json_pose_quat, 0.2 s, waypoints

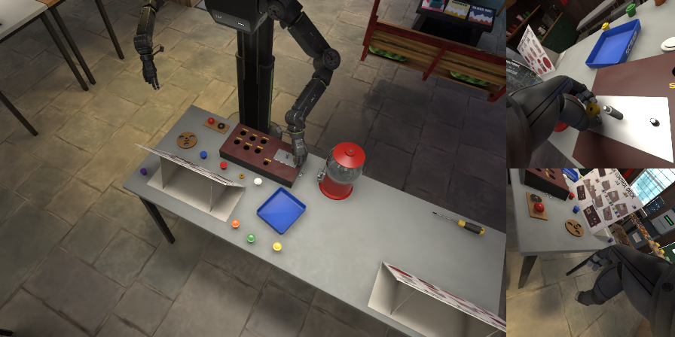R 397 -298 952, 0 0 -100, 76 65 0, 50, tips 13 8 104, 20 71 106, 5 71 105, -8 34 56, -18 33 50. L 438 503 876, 1 1 -100, -72 -69 -2, 21, tips 13 -22 104, 20 -56 105, 5 -56 105, -8 -34 55, -18 -33 49. Base. Camera 1253 720 2090, -47 -25 -84, -47 88 0
{"right": {"position": [0.397, -0.298, 0.952], "rotation": [0.001, -0.421, -0.907, 0.000], "gripper": 0.050, "thumb": [0.013, 0.008, 0.104], "index": [0.020, 0.071, 0.106], "middle": [0.005, 0.071, 0.105], "ring": [-0.008, 0.034, 0.056], "little": [-0.018, 0.033, 0.050]}, "left": {"position": [0.438, 0.503, 0.876], "rotation": [0.007, -0.920, 0.392, -0.003], "gripper": 0.021, "thumb": [0.013, -0.022, 0.104], "index": [0.020, -0.056, 0.105], "middle": [0.005, -0.056, 0.105], "ring": [-0.008, -0.034, 0.055], "little": [-0.018, -0.033, 0.049]}, "base": [0.000, 0.000, 0.000]}

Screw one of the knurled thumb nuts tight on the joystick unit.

{"right": {"position": [0.396, -0.297, 0.953], "thumb": [0.013, 0.007, 0.105], "middle": [0.005, 0.070, 0.105]}, "left": {"rotation": [0.006, -0.778, 0.628, -0.005], "gripper": 0.019, "thumb": [0.013, -0.027, 0.103], "index": [0.020, -0.055, 0.104], "ring": [-0.008, -0.033, 0.056], "little": [-0.018, -0.033, 0.050]}}
